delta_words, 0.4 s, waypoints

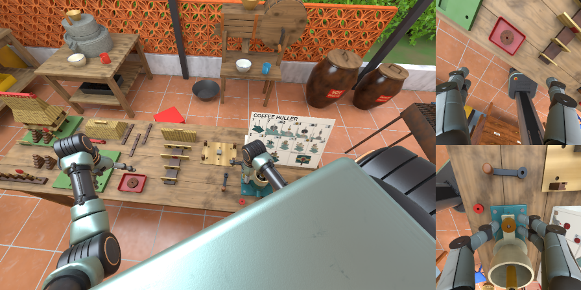R 135 785 325, 0 100 0, 9 0 100, 30, tips 0 -24 145, 12 23 147, -12 23 147. L -428 669 269, 0 100 0, 90 0 44, 126, tips 0 75 145, 12 -74 147, -12 -74 147. Base. Head -26 57. Camera 1680, 0 84 54, 100 0 0

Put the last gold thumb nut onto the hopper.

R right 12 up 60 near 32 ccw 14 open 4t500497500i500504500m500503500 L right 1 B500500500
